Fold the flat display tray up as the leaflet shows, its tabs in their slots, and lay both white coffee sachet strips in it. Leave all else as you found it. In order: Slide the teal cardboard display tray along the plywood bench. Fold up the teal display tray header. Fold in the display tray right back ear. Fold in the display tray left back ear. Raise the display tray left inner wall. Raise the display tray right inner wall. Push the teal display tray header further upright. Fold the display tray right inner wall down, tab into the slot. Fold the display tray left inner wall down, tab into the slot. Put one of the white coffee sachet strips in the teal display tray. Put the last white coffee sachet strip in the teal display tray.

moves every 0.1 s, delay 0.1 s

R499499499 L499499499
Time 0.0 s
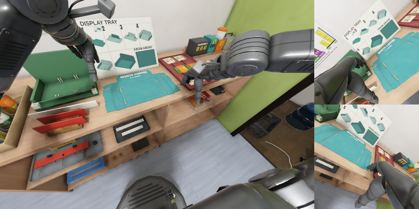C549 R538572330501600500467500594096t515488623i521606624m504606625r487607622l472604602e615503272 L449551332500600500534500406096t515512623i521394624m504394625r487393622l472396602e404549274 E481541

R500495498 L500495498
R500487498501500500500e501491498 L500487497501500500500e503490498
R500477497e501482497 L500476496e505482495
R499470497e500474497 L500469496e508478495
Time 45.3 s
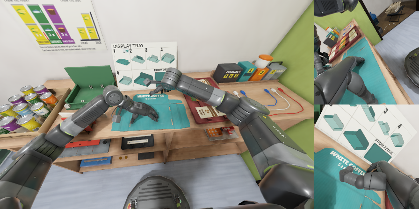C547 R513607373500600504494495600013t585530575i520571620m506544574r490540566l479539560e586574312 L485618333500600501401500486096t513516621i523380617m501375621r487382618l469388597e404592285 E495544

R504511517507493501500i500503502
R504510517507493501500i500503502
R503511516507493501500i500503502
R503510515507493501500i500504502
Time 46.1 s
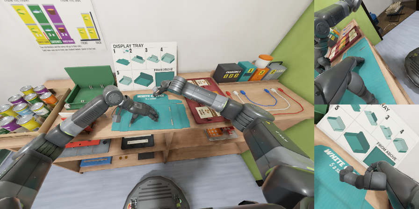C547 R516615385494598521476478594017t585530575i520581624m506544574r490540566l479539560e591579308 L485618333500600501401500486096t513516621i523380617m501375621r487382618l469388597e404592285 E495544

R502517510504496501500i500503501
R501516506502498500500i500503501
R500509503501499500500i500503501
Ri500504501
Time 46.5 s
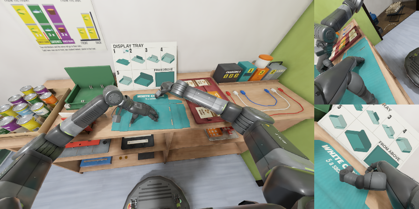C547 R516621389492596526471473592020t585530575i520585626m506544574r490540566l479539560e591582307 L485618333500600501401500486096t513517621i523380617m501375621r487382618l469388597e404592285 E495544

Ri500504500
Ri500505500
Ri500505500
hold
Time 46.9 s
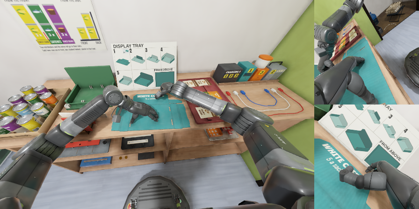C547 R516621389492596526471473592023t585530575i521592626m506544574r490540566l479539560e592582307 L485618333500600501401500486096t513517621i523380617m501375621r487382618l469388597e404592285 E495544

R500501501i500503500
Ri500503500
Ri500503500
R499501500i500503500
Ri500504500
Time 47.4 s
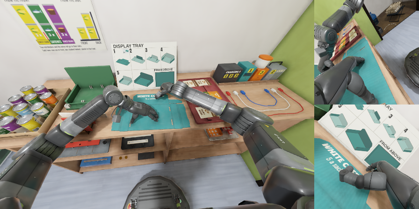C547 R516621389492596526471473592026t585530575i521597626m506544574r490540566l479539560e591582307 L485618333500600501401500486096t513517621i523380617m501375621r487382618l469388597e404592285 E495544

R500502500i500504499
R500501501i500506499
R500501501i500506498
Ri500503499
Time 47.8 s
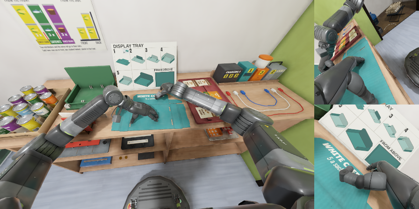C547 R516622389492596526471473592029t585530575i521604625m506544574r490540566l479539560e591582307 L485618333500600501401500486096t513517621i523380617m501375621r487382618l469388597e404592285 E495544

Ri500502500
hold
Ri500501500
R501500499
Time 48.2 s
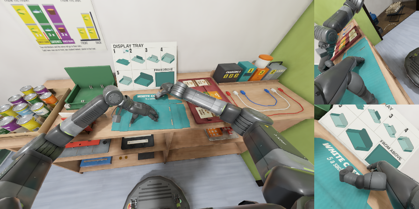C547 R516622389492596526471473592029t585530575i521604625m506544574r490540566l479539560e591582307 L485618333500600501401500486096t513517621i523380617m501375621r487382618l469388597e404592285 E495544

R502501495
R504501491
R504501490
R504501490
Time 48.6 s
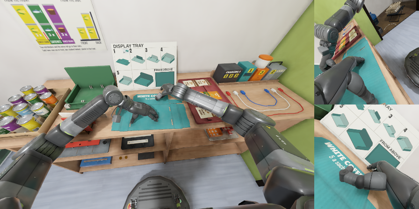C547 R517622386492596526471473592030t585530575i521605624m506544574r490540566l479539560e594583305 L485618333500600501401500486096t513517621i523380617m501375621r487382618l469388597e404592285 E495544

R504502490
R505502490
R504501489
R504501492
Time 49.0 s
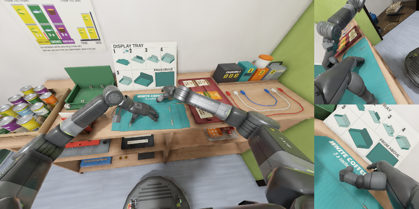C547 R519622381492596526471473592030t585530575i521605624m506544574r490540566l479539560e597584303 L485618333500600501401500486096t513517621i523380617m501375621r487382618l469388597e404592285 E495544

hold
R500500499500499500500
hold
hold
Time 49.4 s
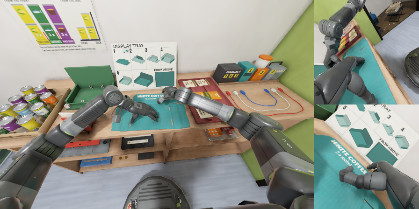C547 R520622380492596526470472591030t585530575i521605624m506544574r490540566l479539560e598584302 L485618333500600501401500486096t513517621i523380617m501375621r487382618l469388597e404592285 E495544

hold
R500501501
hold
R500502501
hold
R499502501
hold
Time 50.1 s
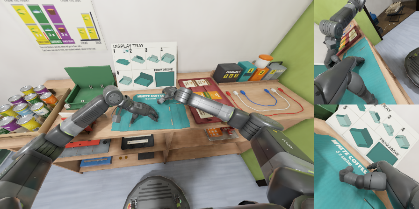C547 R520623380492596526471472591030t585530575i521605624m506544574r490540566l479539560e598584302 L485618333500600501401500486096t513517621i523380617m501375621r487382618l469388597e404592285 E495544

R499502500
Ri501501500
R500502499
R500502499
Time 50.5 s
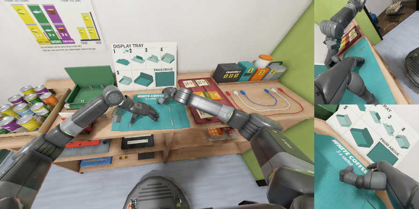C547 R520623380492596527471472591031t585530575i521607624m506544574r490540566l479539560e598585302 L485618333500600501401500486096t513517621i523380617m501375621r487382618l469388597e404592285 E495544

R500501499i501499500
R500501499i501498501
R500501499i501497501
R500502498i500497501
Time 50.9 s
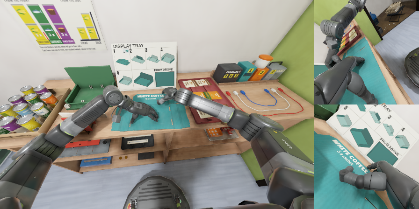C547 R520623379492596527471472591031t585530575i522607624m506544574r490540566l479539560e598585302 L485618333500600501401500486096t513517621i523380617m501375621r487382618l469388597e404592285 E495544

hold
R500502498i500497501
R500502497i500498501
Ri500498501
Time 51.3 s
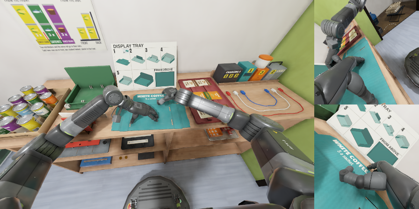C547 R520623379492596527471472591031t585530575i521608623m506544574r490540566l479539560e599585301 L485618333500600501401500486096t513517621i523380617m501375621r487382618l469388597e404592285 E495544

R500501498
Ri501494502
Ri501490503
Ri501487504
Ri501492503
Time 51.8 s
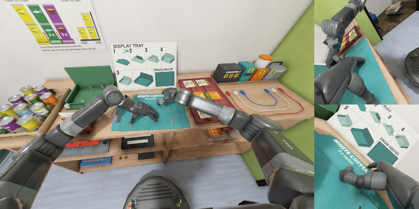C547 R520623378492596527471472592031t585530575i521608623m506544574r490540566l479539560e599585301 L485618333500600501401500486096t513517621i523380617m501375621r487382618l469388597e404592285 E495544

R499501498i501494502
R500502497
R500501498499500500500i500494502
R500501499497500499500i500494502
R499500499496500499500
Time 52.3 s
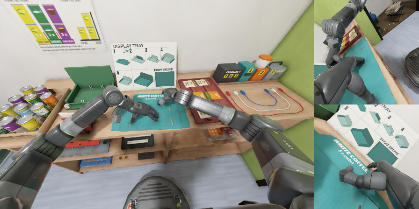C547 R520623378492596526471472592032t585530575i522610623m506544574r490540566l479539560e599585301 L485618333500600501401500486096t513517621i523380617m501375621r487382618l469388597e404592285 E495544

R499500499496500499500i499494502
R500499499495500500500
R500498500494499500500i500494502
R500497500493499499500
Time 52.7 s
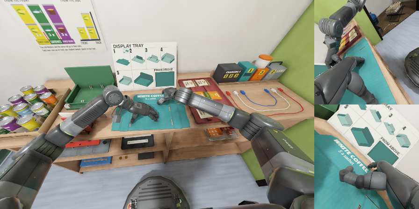C547 R520622377492598520471478593032t585530575i521610622m506544574r490540566l479539560e598583303 L485618333500600501401500486096t513517621i523380617m501375621r487382618l469388597e404592285 E495544

R500498500493500499500i501494502
R500497500492500499500
R500496501491500499500i502494502
R499496501490500499500
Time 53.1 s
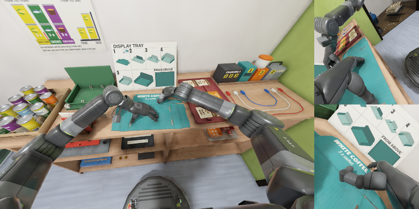C547 R520621377493599512471486595032t585530575i521609622m506544574r490540566l479539560e597581305 L485618333500600501401500486096t513517621i523380617m501375621r487382618l469388597e404592285 E495544

R499496501490500499500i501494502
R499495500490500499500i500494502
R500495501490500499500i499494502
R499495502489500499500i498494502
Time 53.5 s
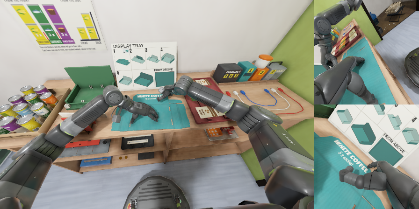C547 R520619376494600500471498596031t585530575i522607623m506544574r490540566l479539560e594578308 L485618333500600501401500486096t513517621i523380617m501375621r487382618l469388597e404592285 E495544

R500494502489500499500i497494502
R500494502489500499500i497494502
R500494502489500499500i498494502
R500494502489500499500i500494502
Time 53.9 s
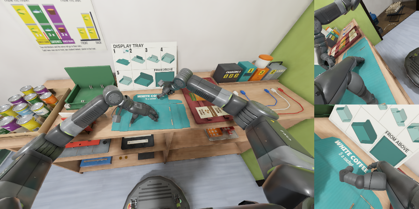C547 R520617376495599486471512595029t585530575i519603625m506544574r490540566l479539560e590574311 L485618333500600501401500486096t513516621i523380617m501375621r487382618l469388597e404592285 E495544

R500493502489500499500i501494502
R500493502490500500500i503495502
R500493502491500500500i503501500
R500493502491500499500i501507498
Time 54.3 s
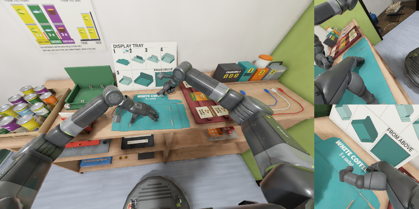C547 R520614376496596471471527592026t585530575i522598627m506544574r490540566l479539560e586572313 L485618333500600501401500486096t513517621i523380617m501375621r487382618l469388597e404592285 E495544

R499493502491500499500
R499493502491500499500i499506498
R500493502492500499500
R500493502492500499500
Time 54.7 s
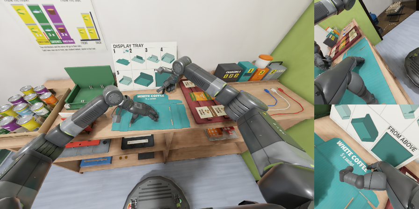C547 R520611376497592461471537588030t585530575i521605624m506544574r490540566l479539560e581569316 L485618333500600501401500486096t513517621i523380617m501375621r487382618l469388597e404592285 E495544

R500493502492500500500
R500493501493500500500
R500494500494500500500
R500493500495500499500
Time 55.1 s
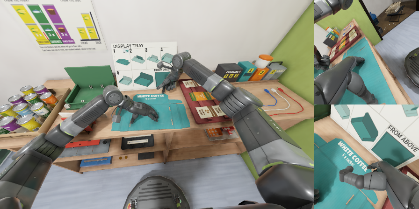C547 R520608376497587451471546584030t585530575i521606624m506544574r490540566l479539560e576566318 L485618333500600501401500486096t513517621i523380617m501375621r487382618l469388597e404592285 E495544

R500493501495500499500
R500494501496500499500
R500498501497500500500
R500499501
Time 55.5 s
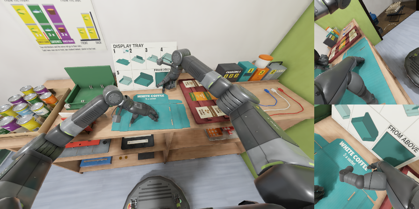C547 R520606375498585447472551581030t585530575i521606624m506544574r490540566l479539560e573564319 L485618333500600501401500486096t513516621i523380617m501375621r487382618l469388597e404592285 E495544

hold
hold
hold
Ri501490503
Ri502486504
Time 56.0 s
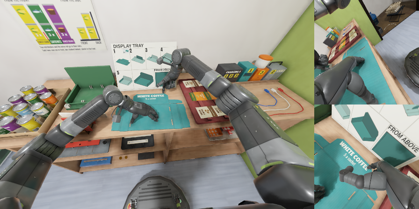C547 R520606375498584446472551581028t585530575i522601626m506544574r490540566l479539560e573564319 L485618332500600501401500486096t513516621i523380617m501375621r487382618l469388597e404592285 E495544

Ri503486503
Ri502486502
Ri500486501
Ri499486500
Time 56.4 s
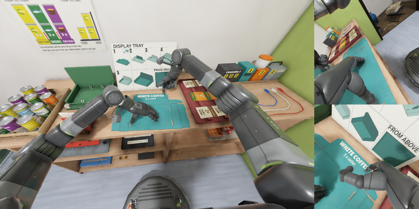C547 R520606375498584446472551581020t585530575i524585629m506544574r490540566l479539560e573564319 L485618332500600501401500486096t513516621i523380617m501375621r487382618l469388597e404592285 E495544

Ri499486500
Ri499487499
Ri499489499
Ri499489498
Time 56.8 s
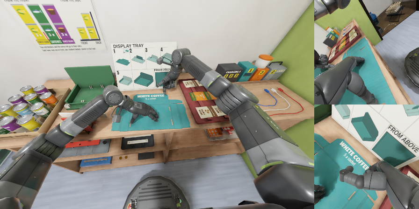C547 R520606375498584446472551581011t585530575i522568628m506544574r490540566l479539560e573564319 L485618332500600501401500486096t513517621i523380617m501375621r487382618l469388597e404592285 E495544

Ri499490498
Ri499491498
Ri499493499 L498511501
L498507501
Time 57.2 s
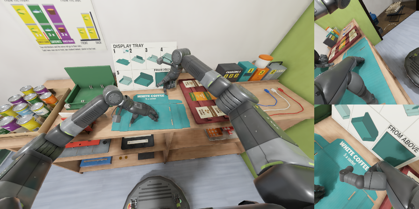C547 R520606375498584446472551581005t585530575i521556626m506544574r490540566l479539560e573564319 L485618333500600501401500486096t513516621i523380617m501375621r487382618l469388597e404592285 E495544

L498504501
L498503500
L498502500m507503501
Lm509505501
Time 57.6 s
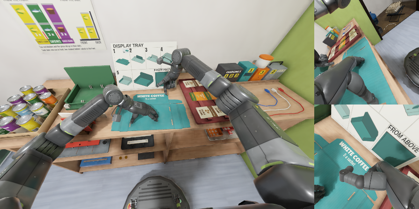C548 R520606375498584446472551581004t585530575i521555626m506544574r490540566l479539560e573564318 L485618332499600500401499486096t514516622i523380617m500375621r487382618l469388597e404592284 E495544

hold
Lm508507502
Lm504507503
L499503497m500507504
